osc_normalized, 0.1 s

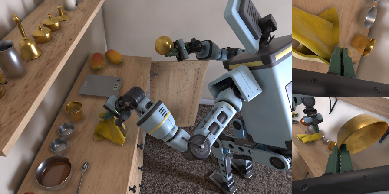R 480 318 993, 0 99 17, 71 -12 69, 4. L 377 761 902, 53 37 -76, 62 44 65, 3. Camera -258 1027 1687, 56 -43 -71, -61 -79 0

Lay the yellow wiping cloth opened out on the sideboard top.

[0.000, 0.000, 0.000, 0.000, 0.000, 0.000, 1.00, 0.027, 0.008, -0.023, -0.017, 0.025, 0.000, 1.00]
